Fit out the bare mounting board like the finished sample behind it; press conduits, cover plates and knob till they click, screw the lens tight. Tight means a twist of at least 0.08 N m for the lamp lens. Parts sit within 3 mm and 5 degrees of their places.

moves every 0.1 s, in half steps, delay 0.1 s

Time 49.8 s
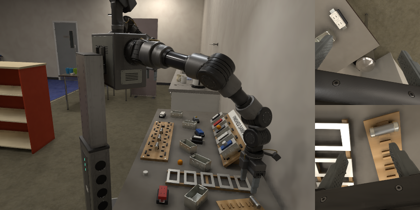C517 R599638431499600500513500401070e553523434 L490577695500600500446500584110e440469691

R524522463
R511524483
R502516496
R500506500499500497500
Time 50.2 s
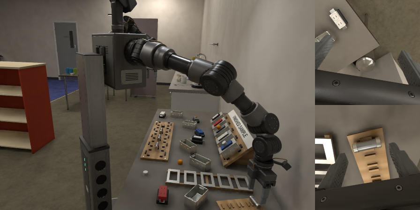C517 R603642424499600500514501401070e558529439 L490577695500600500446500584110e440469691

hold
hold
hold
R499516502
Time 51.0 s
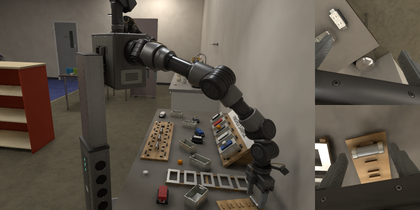C517 R603648424500600500515500401070e558534442 L490577695500600500446500584110e440469691

R499512502
R500504500
hold
hold
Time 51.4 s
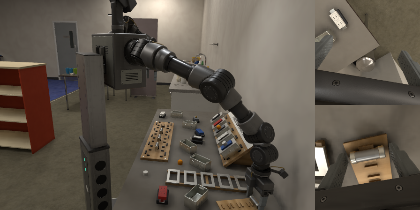C517 R603651424500600500515500401070e559537444 L490577695500600500446500584110e440469691

R500500500500500500472
hold
hold
hold
hold
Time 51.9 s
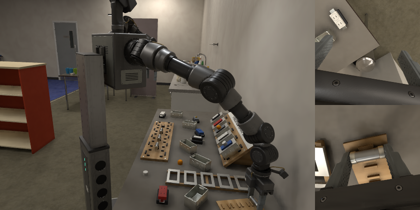C517 R603651424500600500515500401053e559537444 L490577695500600500446500584110e440469691

hold
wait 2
R499474502
R495448509500502500500
R483434534
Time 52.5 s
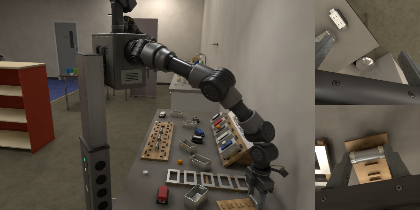C517 R603648424500600500515500401053e559536443 L490577695500600500446500584110e440469691

R466438566500504500500
R455454592500504500500
R450472602501504503500
R448488606501504503500
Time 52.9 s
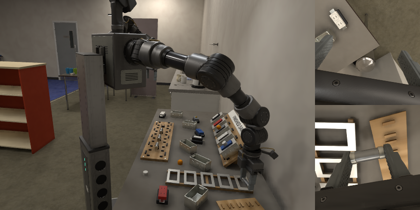C517 R596637438501600499512499401053e553523433 L490577695500600500446500584110e440469691

R450496607502506501500e505490503
R448500606
R448498606502504501500
R445498607499504502500
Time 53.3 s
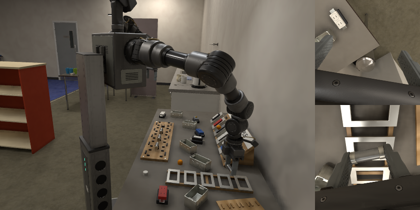C517 R586636460500600500509500400053e553521433 L490577695500600500446500584110e440469691

R447496608499504502500
R447496608500504500500
R449496609502504501500e540512550
R448498606502504501500
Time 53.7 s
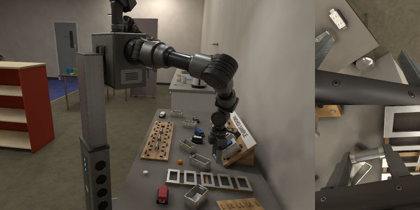C517 R576635482500600500506499400053e558523439 L490577695500600500446500584110e440469692

R450496607500504500500
R446496605500506500500
R447496608
R447498608501504503500
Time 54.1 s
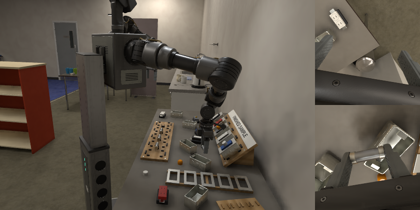C517 R565635503500600500502500400053e567527452 L490577695500600500446500584110e440469691

R448498606499504502500e543522612
R448498606500504500500e538520623
R449496604500504500500
R450496605500506500500
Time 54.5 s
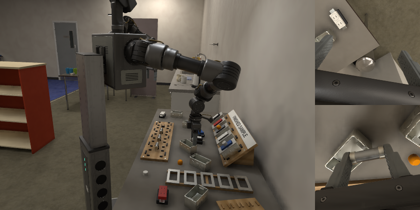C517 R555634525500600500500500400053e576532474 L490577695500600500446500584110e440469691

R449496604
R448496606500504500500
R447496608500504500500
R448496606500504500500e484510631
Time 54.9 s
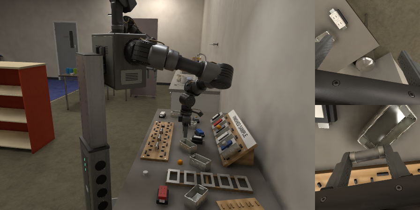C517 R545634547500600500496500400053e579537500 L490577695500600500446500584110e440469691

R449496604500504500500e476508625
R450496607500504500500e469506621
R448494606500506500500e462502618
R448494606e456484621
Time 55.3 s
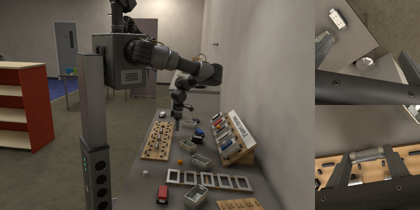C517 R535633568500600499494499400053e575539526 L490577695500600500446500584110e440469691

R448496606503504499500e450482614
R449498604502504501500e446490600
R449500604500504500500
R451504603500504500500
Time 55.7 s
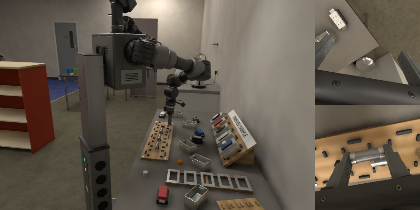C517 R525633590499600500490500400053e565537549 L490577695500600500446500584110e440469691

R453512595500504500500
R461522576503504499500
R473532553
R485534528503502499500
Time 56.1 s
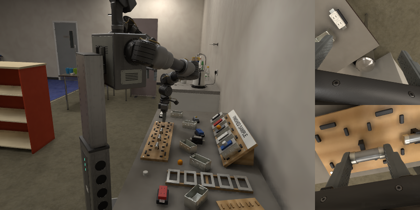C517 R516636608500600500487500401053e552539565 L490577695500600500446500584110e440469691

R496528507
R501516498
R502506496500500500500
hold
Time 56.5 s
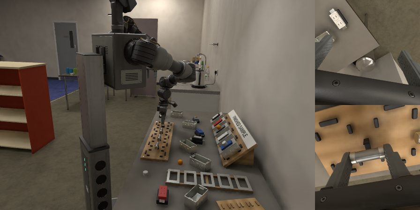C517 R515641610500600500487500401053e548543567 L490577695500600500446500584110e440469691

hold
R499508502
R501516503
R500522500
R500520500
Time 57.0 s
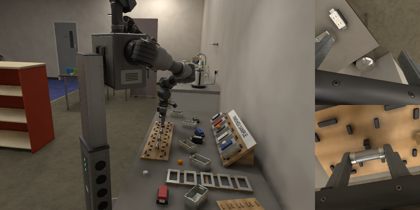C517 R515642610500600500487500401053e547544567 L490577695500600500446500584110e440469691

R500518500
R500516500
hold
hold
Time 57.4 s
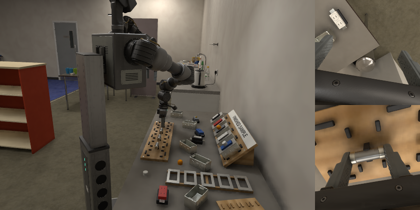C517 R515646610500600500487500401053e546547567 L490577695500600500446500584110e440469691

hold
hold
R499504502500500500517
R499502502
hold
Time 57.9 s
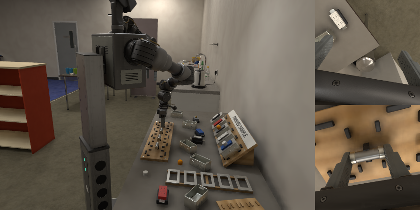C517 R515646610500600500487500401053e546547567 L490577695500600500446500584110e440469691

hold
hold
hold
hold
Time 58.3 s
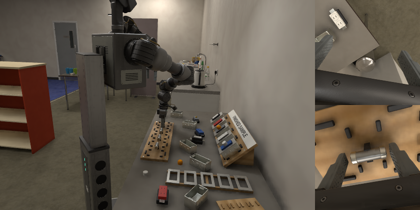C517 R515646611500600500487500401070e545547567 L490577695500600500446500584110e440469691

hold
hold
R501478498
R501456498
R503444499
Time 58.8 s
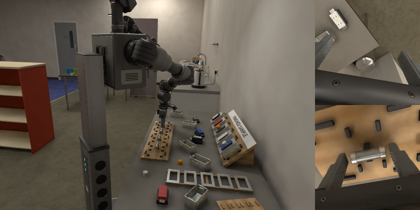C517 R515645610500600500487500401070e546546567 L490577695500600500446500584110e440469691

R501448498
R500468500
R500488500
hold
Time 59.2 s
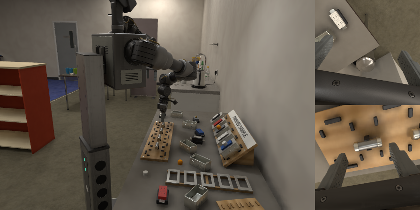C517 R516635610500600500487500401070e549540567 L490577695500600500446500584110e440469691

R500500500
hold
B500500497
B500500489
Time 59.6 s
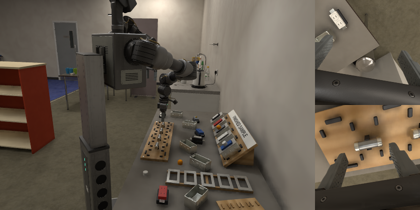C517 R516635610500600500487500401070e549540567 L490577695500600500446500584110e440469691

B500500476
L504500497 B500500464
R504500497 B500500453
B500500442
